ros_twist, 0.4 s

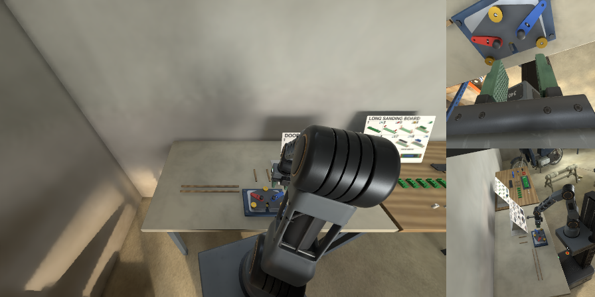R 324 -194 1044, 1 0 -100, -45 -89 0, 41. Base. Camera 20 145 1615, 71 -19 -68, -26 -97 0

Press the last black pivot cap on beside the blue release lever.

twist: {linear: {x: -0.003, y: 0.001, z: 0.019}, angular: {x: 0.00, y: 0.02, z: 0.00}}
gripper: {position: 0.094}
cmd_vel: {linear: {x: 0.000, y: 0.000}, angular: {z: 0.000}}
